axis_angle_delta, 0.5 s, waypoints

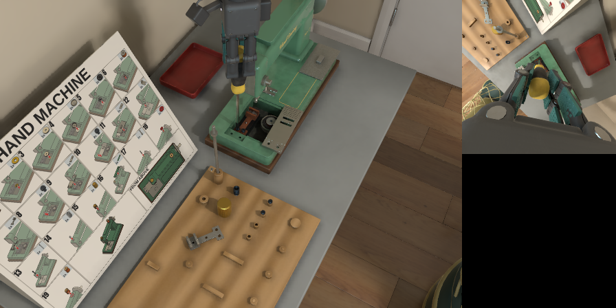R 902 9 236, 0 1 -100, 44 -90 -1, 28. Base. Camera 727 605 840, 17 -54 -82, -96 -29 -1

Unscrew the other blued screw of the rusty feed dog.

position: -0.1 0.2 0.0; rotation: 0.00 0.01 -1.00 58.5; gripper: 0.0
base: 0.0 0.0 0.0
